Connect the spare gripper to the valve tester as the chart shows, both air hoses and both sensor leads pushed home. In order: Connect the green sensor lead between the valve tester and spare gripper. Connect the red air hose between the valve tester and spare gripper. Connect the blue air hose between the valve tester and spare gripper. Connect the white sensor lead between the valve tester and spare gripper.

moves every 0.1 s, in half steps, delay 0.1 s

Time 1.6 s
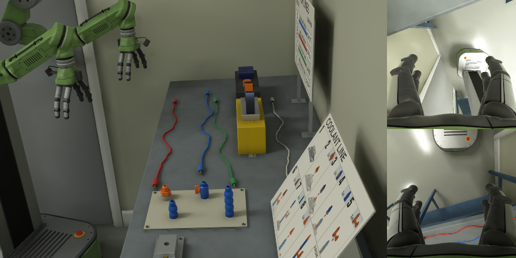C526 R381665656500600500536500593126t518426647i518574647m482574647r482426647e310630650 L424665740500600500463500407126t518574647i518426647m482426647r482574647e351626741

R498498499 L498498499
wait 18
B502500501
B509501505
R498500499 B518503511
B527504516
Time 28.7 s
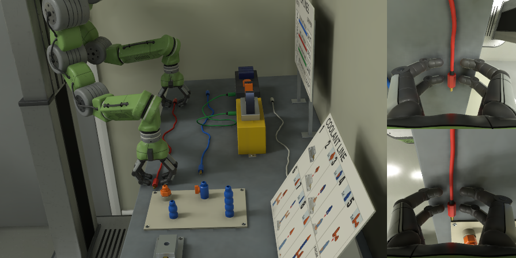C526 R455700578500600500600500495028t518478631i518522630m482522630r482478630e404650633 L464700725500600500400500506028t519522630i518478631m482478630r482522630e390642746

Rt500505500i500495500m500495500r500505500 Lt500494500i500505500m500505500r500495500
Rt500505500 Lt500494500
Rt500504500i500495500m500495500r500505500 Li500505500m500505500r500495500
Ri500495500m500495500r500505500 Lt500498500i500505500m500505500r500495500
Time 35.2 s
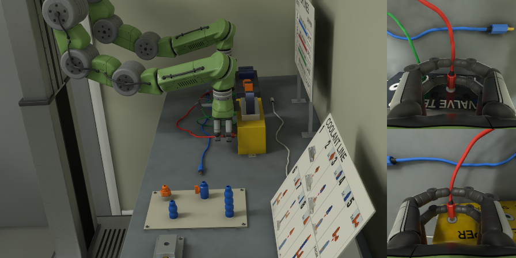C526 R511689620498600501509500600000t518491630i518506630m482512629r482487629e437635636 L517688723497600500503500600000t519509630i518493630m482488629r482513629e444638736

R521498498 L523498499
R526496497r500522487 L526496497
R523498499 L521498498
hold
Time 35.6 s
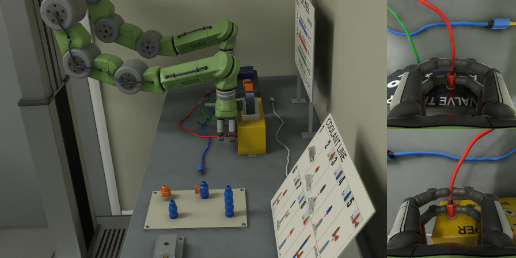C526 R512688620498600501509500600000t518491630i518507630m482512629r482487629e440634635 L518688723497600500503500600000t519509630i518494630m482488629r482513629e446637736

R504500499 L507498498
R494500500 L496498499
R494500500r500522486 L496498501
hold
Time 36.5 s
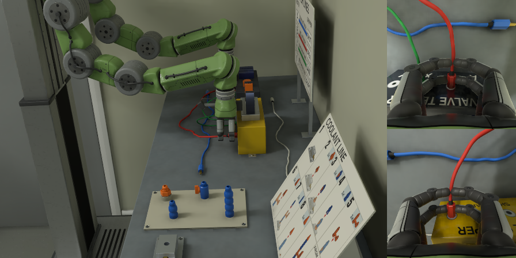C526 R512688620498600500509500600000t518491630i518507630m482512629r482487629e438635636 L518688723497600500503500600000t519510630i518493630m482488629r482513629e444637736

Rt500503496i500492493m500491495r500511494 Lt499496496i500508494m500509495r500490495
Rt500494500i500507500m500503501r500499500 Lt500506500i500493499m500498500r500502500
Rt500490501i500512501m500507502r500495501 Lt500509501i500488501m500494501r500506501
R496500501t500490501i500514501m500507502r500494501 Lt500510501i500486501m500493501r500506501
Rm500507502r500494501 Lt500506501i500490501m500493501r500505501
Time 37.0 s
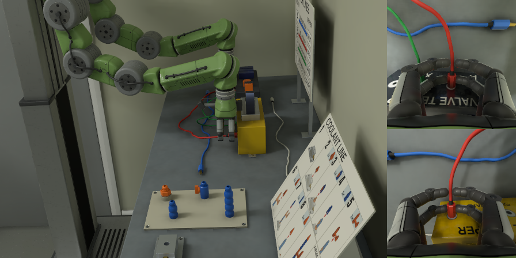C526 R512688620498600501509500600013t518484630i518514630m482516630r482484630e438635636 L518688723497600500503500600013t519516630i518486630m482484630r482517630e444637736

Rt500498500i500504500m500503500r500497500 L498500501t500502500i500496500m500497500r500502500
Rm500501500r500499500
R496484501i500499500m500499499r500501500 L493486502t500499500i500501500m500501500r500499500
R487458500m500499500 L487458502501500498500
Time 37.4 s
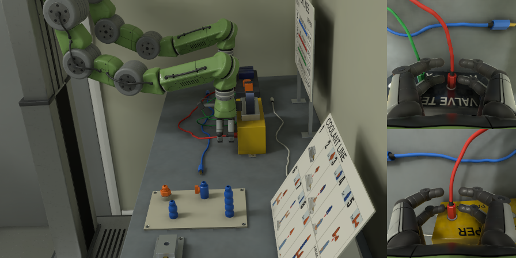C526 R512688620498600501509500600024t518480630i518520631m482520631r482480630e437634636 L518688723497600500503500600024t518520630i518480630m482480630r482520630e444637736

R466446496499510498500 L467448507499490496500
R435454487499526498500 L437456515499474496500
R421470477499542498500t500498500i500502500m500502500r500497500 L420474524501456498500t500503500i500497500m500497500r500503500
R428484468500556500500 L429486529500444500500
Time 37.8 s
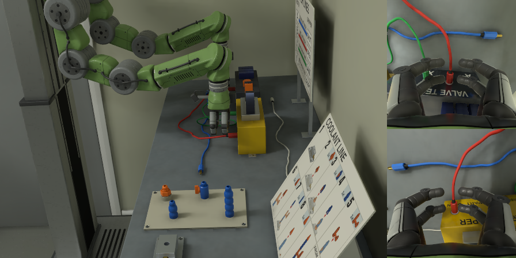C526 R501679617501600500525500597024t518480630i518520631m482520631r482481630e428635636 L507678726501600500486500599023t518519630i518480630m482480630r482519631e433637738

R448496466499564502500t500498500 L450498527499436502500m500498500
R467502465499566502500 L472504523499434502500i500499500
R481506467501564502500i500501500m500501500 L485506521499434502500
R490504470501564502500 L494502519499436502500e494494505
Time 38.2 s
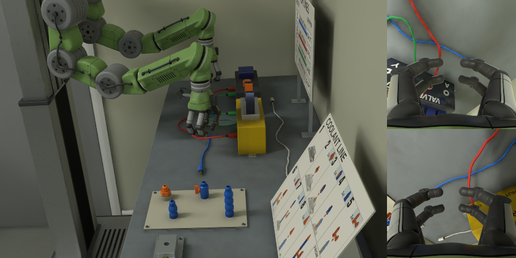C526 R493678611500600500561500579027t518478630i518521631m482521631r482478630e423638634 L500678730501600500448501586028t518522630i518478630m482478631r482522631e426636740

R494502471500564500500e505504489 L499502518499436502500e503496505
R498502472498564499500 L501504517500436500500
R498506470500562500500 L505506518500436500500
R500514466500562500500 L504514520500436500500
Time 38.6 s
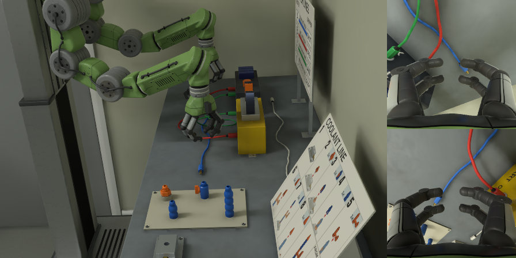C526 R493679605500600500590500543028t518478630i518522631m482522631r482478630e425639632 L501679734500600500415501553028t518522630i518478630m482478631r482522631e426634741

R496528463500560500500 L503528526500442500500
R491548462498552499500 L493548531500448500500
R486552464498540499500 L486554531500460500500
R485544473498526499500 L486544527501474498500
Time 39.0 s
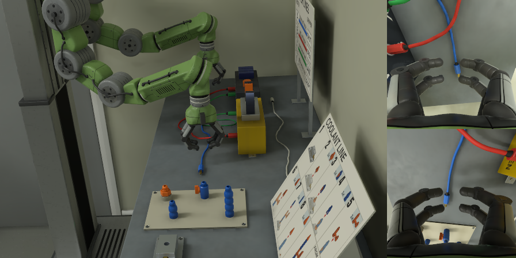C526 R492687597499600500600501504028t518478630i518522631m482522631r482478630e425644629 L501687739500600500401500515028t518522630i518478630m482478631r482522631e424637743

R488528484499514498500 L489530517501486498500
R493516494 L493518508
R496508499500500500500 L497508503
hold
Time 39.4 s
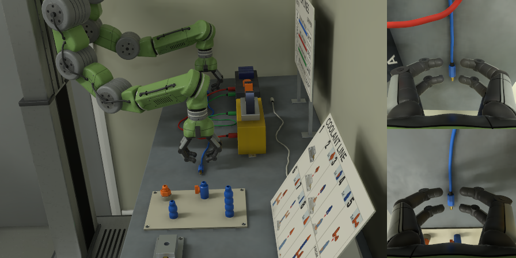C526 R490693594500600500600500494028t518478630i518522631m482522631r482478630e424647629 L499693742500600500400500506028t518522630i518478630m482478631r482522631e422639744

hold
hold
hold
R497512503 L496514499500494500500
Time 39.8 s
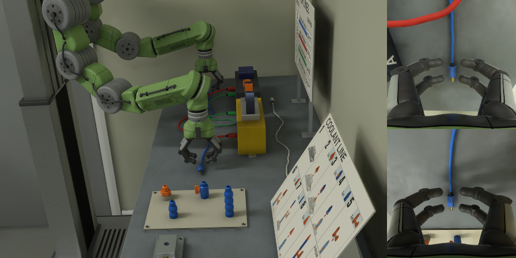C526 R490693594500600500600500495028t518478630i518522631m482522631r482478630e424647629 L499693742500600500400500506028t518522630i518478630m482478631r482522631e422639744

R497526503501500498500 L495528496500488500500
R497532503 L497532497
R498526501 L499526498
R498516501 L498518499500500500500
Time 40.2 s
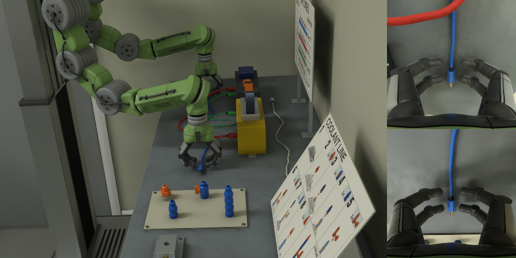C526 R490699594500600500600500495028t518478630i518522631m482522631r482478630e422649629 L499699741500600500400500501028t518522630i518478630m482478631r482522631e422641743

R498506501 L498508501
hold
hold
Rt500503500i500497500m500497500r500503500 Lt500497500i500503500m500503500r500497500
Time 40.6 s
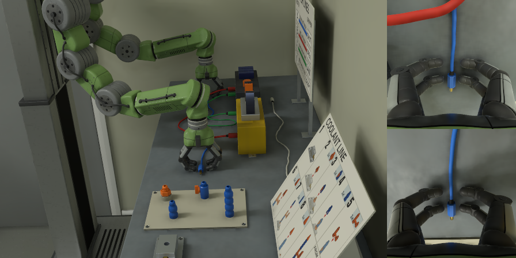C526 R490700594500600500600500495028t518478630i518522631m482522631r482478630e422649629 L499700742500600500400500501028t518522630i518478630m482478630r482522630e422641743

Rt500505500i500495500m500495500r500505500 Lt500494500i500505500m500505500r500495500
hold
Rt500503500i500495500m500495500r500505500 Li500505500m500505500r500495500
Rt500502500i500495500m500495500r500505500 Lt500498500i500505500m500505500r500495500
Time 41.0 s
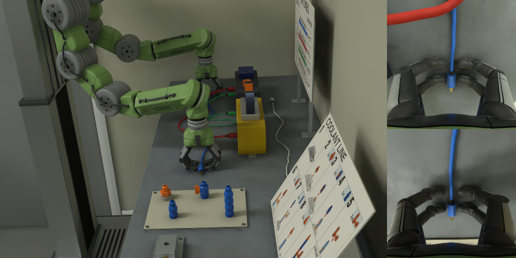C526 R490700594500600500600500495018t518483630i518517631m482517630r482483630e422649629 L499700742500600500400500501018t518516630i518483630m482483630r482517630e422641743

Rt500502500i500495500m500495500r500505500 Lt500498500i500505500m500505500r500495500
Rt500503500i500495500m500495500r500505500 Lt500497500i500505500m500505500r500495500
Rt500503500i500495500m500501500r500499500 Lt500497500i500505500m500499500r500501500
Rt500504500i500495500m500501500r500499500 Lt500496500i500505500m500499500r500501500
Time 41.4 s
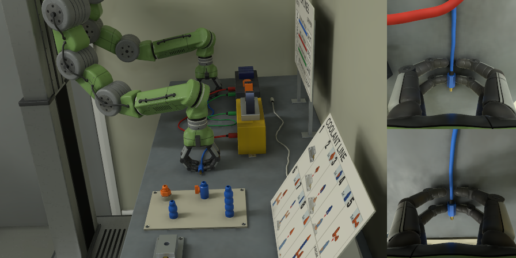C526 R490700594500600500600500495009t518486630i518511631m482515631r482485631e422649629 L499700742500600500400500501008t518513630i518489630m482485631r482515631e422641743

Rt500504500i500495500 Lt500496500i500505500
Rt500504500i500495500 Lt500496500i500505500
Rt500504500i500495500 Lt500496500i500505500
Rt500504500i500494500 Lt500496500i500506500
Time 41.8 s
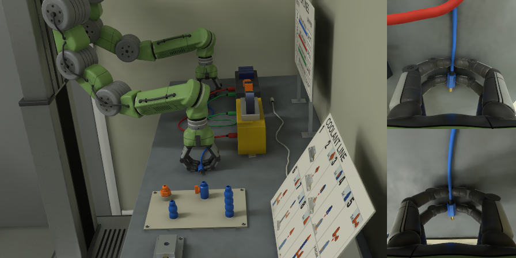C526 R490700594500600500600500495003t518489631i518508631m482515631r482484631e422649629 L499700742500600500400500501003t518511631i518491631m482485631r482516631e422641743

Rt500505499i500499499 Lt500500499i500502499m500501499r500499499
Rt500505496i500490494m500491496r500509496 Lt500494495i500511493m500510495r500490495
Rt500511492i500482487m500482490r500518490 Lt500488491i500519486m500519489r500481489
Rt500515488i500475481m500476484r500523484 Lt500484489i500523482m500523485r500477485
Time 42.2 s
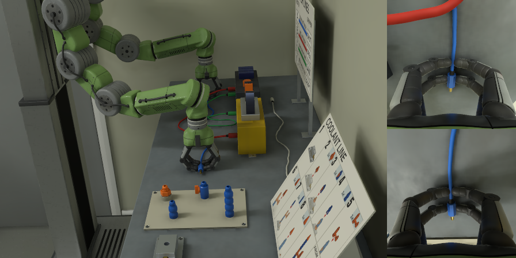C526 R490700594500600500600500495001t518491631i518507631m482513630r482487630e422649629 L499700742500600500400500501001t519510630i518493630m482487629r482513630e422641743

Ri500476482m500478485r500522485 Li500522484
Rm500479486r500522486 Lr500479486
Ri500477483 Lm500521487
hold
R499494502 L498496499
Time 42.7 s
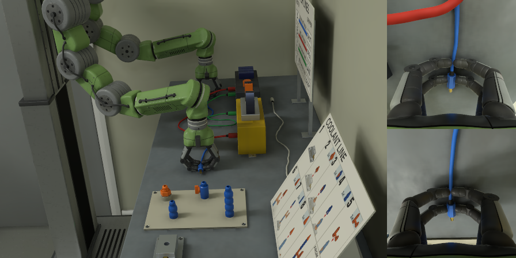C526 R490700594500600500600500495000t518491630i518507630m482512629r482487629e422649629 L499700742500600500400500501000t519510630i518493630m482487629r482513629e421641743

R499472502498496499500 L498476499500510500500
R498444506498488499500 L496456499500524500500
R502426528500472500500 L497454497500538500500
R507424552500456500500 L495466494500548500500e507502498
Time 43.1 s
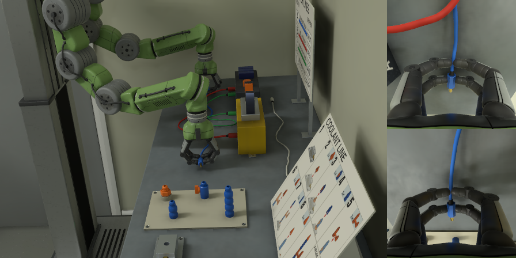C526 R490688598501600500600499509000t518491630i518507630m482512629r482487629e423646630 L498693741500600500402500520000t519510630i518493630m482487629r482513629e421639743

R512438572500446500500 L497478495500554500500
R515456582499444502500 L499482496500556500500
R514474586501442502500 L499486496499554502500r500479487
R514480586501442502500 L499488496499554502500
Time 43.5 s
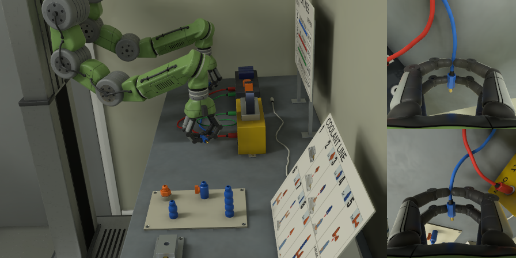C526 R493681612501600499590500543000t518491630i518507630m482512629r482487629e423641635 L498689740500600500415500553000t519510630i518493630m482487629r482513629e422640743

R512486585502442501500 L499488498500554500500
R512490585500442500500 L501488498500554500500
R513494583500442500500 L503488497500554500500
R515496584502444501500 L505490497500554500500
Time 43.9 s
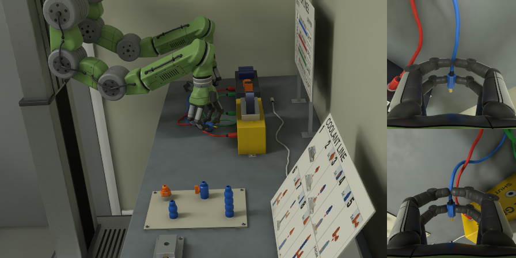C526 R497679632500600499561501580000t518491630i518507630m482512629r482487629e423639641 L499687739500600500446500584000t519510630i518494630m482487629r482513629e424640743

R518500580502444501500 L509492498500554500500
R519504577502444501500 L513494498500554500500
R522516567502446501500 L524496497499554502500
R524526553502450501500 L534500498499552504500
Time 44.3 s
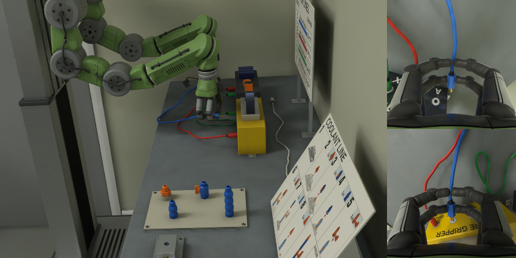C526 R501681647499600500525501597000t518491630i518507630m482512629r482487629e427638645 L503686739499600500483500599000t519510630i518494630m482487629r482513629e428640742

R518538530502462501500e518504510 L536502498499544504500
R512538508502476501500e508502502 L532506499499532502500
R509524498500488500500e507500498 L521502498500518500500
R507504496e509498498 L511498497
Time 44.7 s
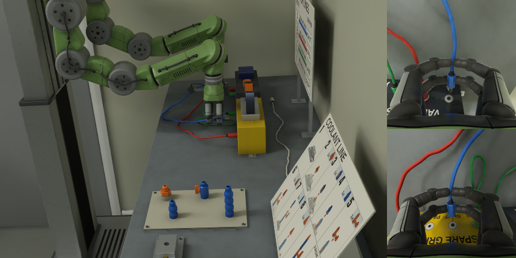C526 R505687650498600500509501600000t518491630i518507630m482512629r482487629e429638647 L510687738496600500503500600000t519510630i518494630m482487629r482513629e435640742

R504496499e507500498
L500498500
hold
hold
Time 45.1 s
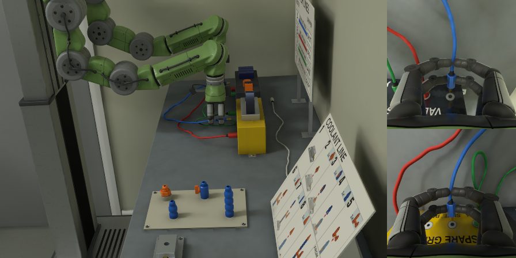C526 R505687650498600500509501600000t518491630i518507630m482512629r482487629e430638647 L510687738497600500503500600000t519510630i518494630m482487629r482513629e436640742

R499500498
hold
R497500497
R497500497
hold
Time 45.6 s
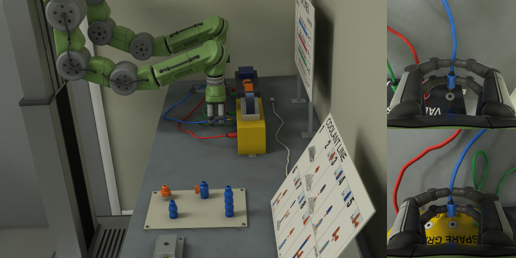C526 R505687649498600500509500600000t518491630i518507630m482512629r482487629e430639647 L510687738497600500503500600000t519510630i518494630m482487629r482513629e436640742

hold
R498498499
hold
R504496499502500501500 L504496499
R515492500 L515494498501500498500
R519494499 L520496497
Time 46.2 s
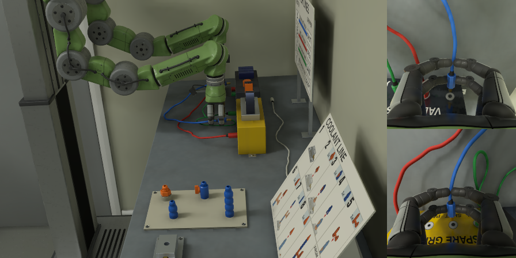C526 R506687649498600500509500600000t518491630i518507630m482512629r482487629e432638646 L512687738497600500503500600000t519510630i518494630m482487629r482513629e438639742

R517500499 L515502500501500498500
R511506499 L508506500
R506506500 L506506500
R504504499 L504504499
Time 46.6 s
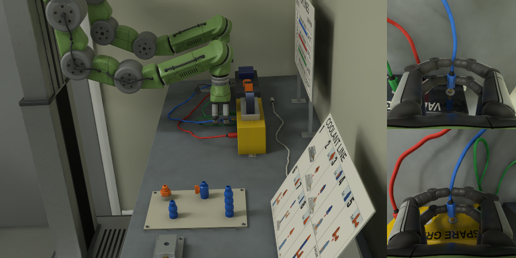C526 R510688649498600500509500600000t518491630i518507630m482512629r482487629e434637646 L514688738498600500503500600000t519510630i518494630m482487629r482513629e440639742

R504502499 L504500499
R506500500 L507500498
R511498499 L511498499
R515496498 L515498498
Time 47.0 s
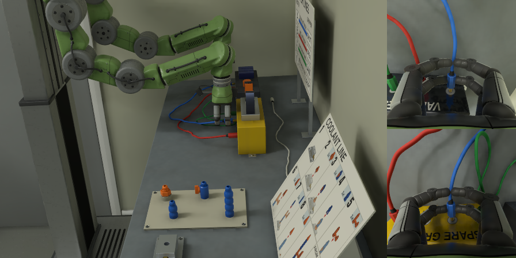C526 R511688649498600500509500600000t518491630i518507630m482512629r482487629e436637646 L516688738498600500503500600000t519510630i518494630m482487629r482513629e441639742

R520496497 L519496499
R524498497 L521498498
R524498497 L523498499
R524496497 L524496497
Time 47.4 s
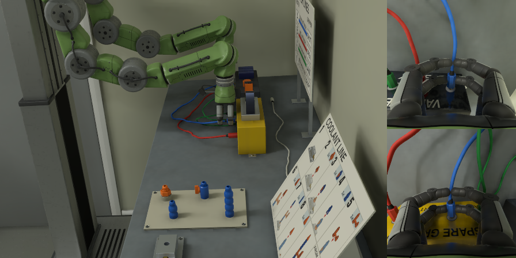C526 R513688649498600501509500600000t518491630i518507630m482512629r482487629e440636646 L518688738498600501503500600000t519510631i518494630m482487629r482513629e444637741

L521498498
R507498498 L509498498
R496498499 L496498499
R492498500 L492498500
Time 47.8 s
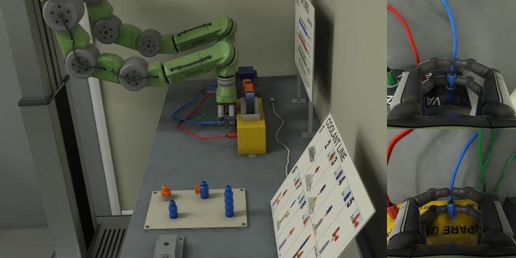C526 R514688649498600500509500600000t518491630i518507630m482512629r482487629e439636646 L519688738498600500503500600000t519510630i518494630m482487629r482513629e444637741

R492498500 L492498500
hold
L494498500
hold
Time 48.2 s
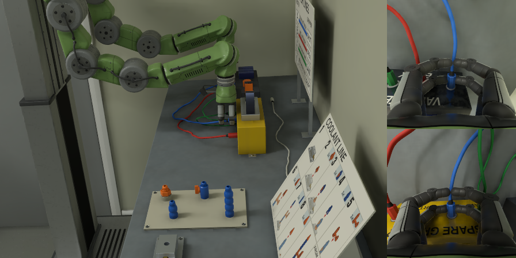C526 R514688649498600500509500600000t518491630i518507630m482512629r482487629e438636646 L519688738498600500503500600000t519510630i518494630m482487629r482513629e443638741

Rt500512492i500480486m500482489r500520488 Lt500487490i500519486m500519488r500481488
Rt500504496i500492493m500491495r500510494 Lt500495496i500507494m500510495r500490495
Rt500494500i500507499m500503500r500499500 Lt500506499i500493499m500498500r500502500
Rt500490500i500512500m500507501r500495501 Lt500509500i500487501m500494501r500506501
Rt500489501i500513501m500507501r500494501 Lt500510501i500486501m500493501r500506501
Rt500493501m500506502r500494501 Lm500493501r500506501
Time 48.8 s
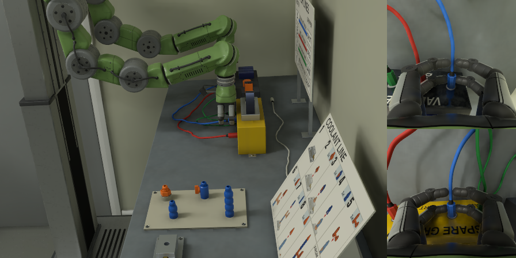C526 R513688649498600500509500600014t518484630i518514629m482516630r482484630e438636646 L518688738498600500503500600013t519516630i518486630m482484630r482516630e443638741

R498498499t500498501i500503501m500502501r500497501 Lt500502501i500496501m500497501r500502501
Rr500499500 Li500500501m500500501
R496484501t500501500r500501500 L496486501t500499500i500501500m500501500r500499500
R487460500 L489462501
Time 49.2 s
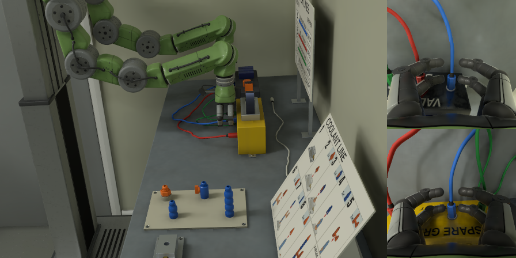C526 R513688649498600500509500600023t518480631i518519631m482520631r482480631e438636646 L518688738498600500503500600023t519520631i518480631m482480631r482520631e443637742

R469444491501510498500 L473442500499492498500
R447446474501524496500 L451440504497478497500
R440456455501538498500t500497500i500503500m500502500r500497500 L444446504495464496500t500506500i500494500m500494500r500506500
R451466441500550500500 L455452505494452498500t500511500i500489500m500489500r500511500
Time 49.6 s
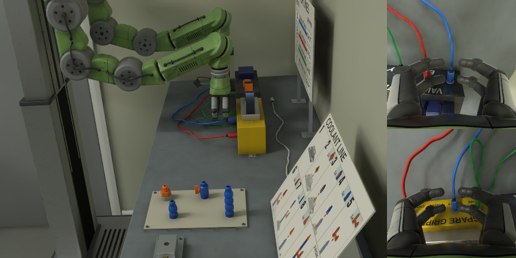C526 R505677644501600501524499597023t518480631i518519631m482520631r482481631e430635645 L510676738501600498488502599024t519520631i518480630m482480631r482520631e435634742

R466476431499558502500 L470462504492446500500t500515503i500484505m500484505r500516505
R477484429501560502500e486486477 L482470505492444500500t500513507i500487507m500487507r500513507e488486505
R483486430501558502500m500501500e494488486 L488476505492444500500t500508506i500491506e484488506
R485486431500558500500 L488476505494444498500
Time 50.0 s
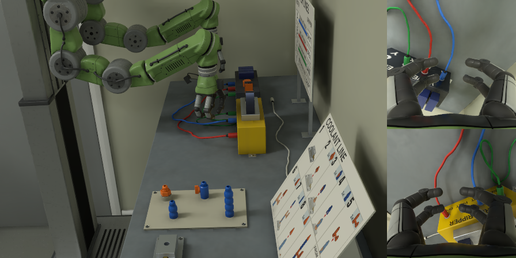C526 R500673632501600502557498582028t518478631i518522631m482521631r482478631e426633640 L506670739504600494456507589054t519535636i518465636m482465636r482535636e430631744

R484488428500558500500 L488478505495444496500
R484486426500556500500 L489478507495446496500
R488486428500556500500 L491480508495446494500
R490488428500558500500 L496482507495446494500
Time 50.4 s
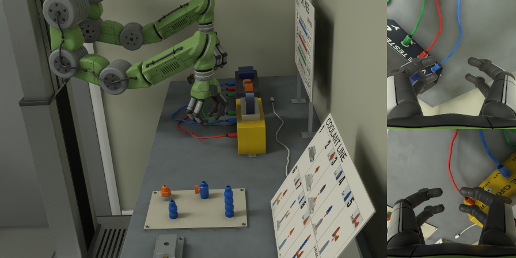C526 R497670617502600502586498552029t518478631i518522631m482522631r482478631e426634635 L505665740509599493424512564058t519537638i518463637m482463638r482537638e425628744

R492488429498558499500 L498482508495446494500
R493488427498556499500 L498482508496446493500
R493488431498550499500 L495482509498446493500e488506498
R492490441500544500500 L495482509498446493500e492512498
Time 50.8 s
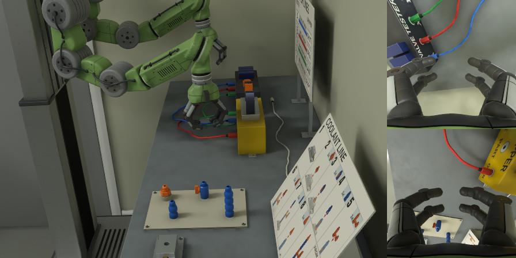C526 R496668600502600501600498509029t518478631i518522631m482522631r482478631e429633629 L504661742517598496405518525058t519537637i518463637m482463638r482537638e422628744

R494494458501532498500 L497486510499456496500
L498492506499478498500
R499498498498504499500
hold
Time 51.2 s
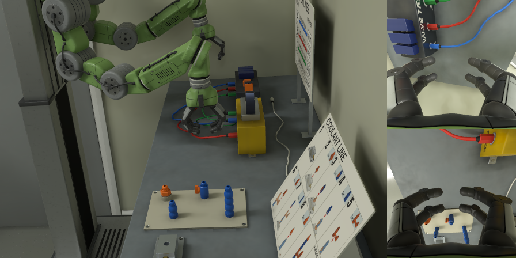C526 R495667594503600501600497494029t518478631i518522631m482522631r482478631e430634626 L504659743520598498402520505058t519537637i518463637m482463638r482537638e421629744

hold
hold
R498498501 L498498499
R497496503
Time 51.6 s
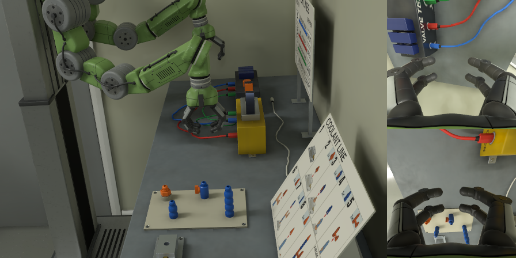C526 R495667594503600500600497494029t518478631i518522631m482522631r482478631e430634626 L504659743520598498402520506058t519537637i518463637m482463638r482537638e421629744

hold
R499498504
hold
hold
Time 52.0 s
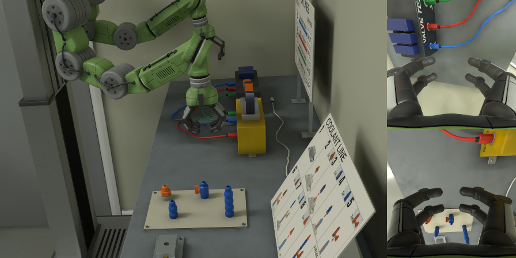C526 R495667595503600500600497494029t518478631i518522631m482522631r482478631e430634626 L504659743520598498402520506058t519537637i518463637m482463638r482537638e421629744

R498498501 B501499500
B506495500
B516487500
B528477500
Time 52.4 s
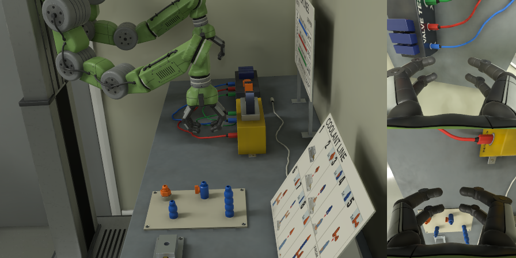C526 R497666593503600500600497494029t518478631i518522631m482522631r482478631e432634624 L506659742520598498402520506058t519537637i518463637m482463638r482537638e424629742

B538469500
B545464501
L507502492502500501500 B547461501
B545462500
